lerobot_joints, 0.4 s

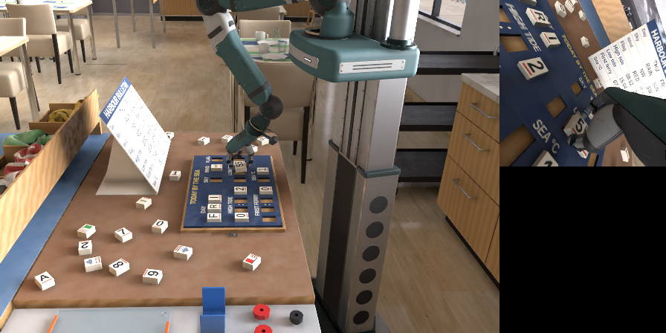R joints 34 89 129 -72 -31, 266 -143 849, -16 -26 -95, 98 -17 -12, 20, tips 15 22 125, 15 71 126, 7 43 68. Torso joints 916. Base. Camera 635 1239 1540, -25 -86 -44, -96 27 2
{"j1.pos": 33.7, "j2.pos": 89.0, "j3.pos": 128.8, "j4.pos": -71.6, "j5.pos": -30.5, "grip.pos": 21, "thumb_x.pos": 15.5, "thumb_y.pos": 22.0, "thumb_z.pos": 124.7, "index_x.pos": 15.3, "index_y.pos": 71.0, "index_z.pos": 125.5, "middle_x.pos": 6.7, "middle_y.pos": 43.4, "middle_z.pos": 67.5, "t1.pos": 916.0, "forward.pos": 0.0, "left.pos": 0.0, "turn_left.pos": 0.0}

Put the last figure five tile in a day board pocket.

{"j1.pos": 34.3, "j2.pos": 89.9, "j3.pos": 127.5, "j4.pos": -71.3, "j5.pos": -30.7, "grip.pos": 6, "thumb_x.pos": 16.5, "thumb_y.pos": 28.0, "thumb_z.pos": 123.7, "index_x.pos": 15.9, "index_y.pos": 65.4, "index_z.pos": 124.7, "middle_x.pos": 6.7, "middle_y.pos": 44.4, "middle_z.pos": 66.5, "t1.pos": 916.0, "forward.pos": -0.1, "left.pos": 0.0, "turn_left.pos": 0.0}
